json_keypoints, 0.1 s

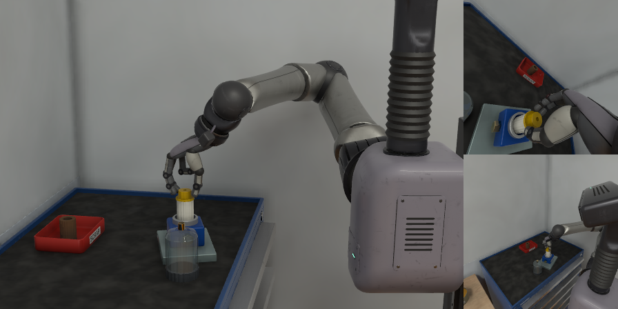R 402 -235 121, -1 1 -100, 86 -51 -1, 31, tips 13 18 104, 19 61 106, 5 61 105, -9 33 55. Base. Camera 331 1065 532, -1 -97 -25, -100 1 0
{"arm": {"points": [402.9, -235.6, 241.3, 379.8, -221.9, 121.7, 423.3, -247.7, 121.0], "thumb": [13.0, 17.6, 104.2], "index": [19.4, 60.6, 105.6], "middle": [5.5, 61.0, 105.0], "ring": [-8.5, 33.4, 55.1]}, "base": [0.0, 0.0, 0.000]}

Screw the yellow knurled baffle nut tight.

{"arm": {"points": [402.2, -235.9, 241.3, 376.7, -239.6, 121.4, 427.0, -233.8, 121.2], "thumb": [12.8, 17.8, 104.2], "index": [19.4, 60.3, 105.6], "middle": [5.0, 61.5, 105.0], "ring": [-8.6, 33.8, 54.7]}}
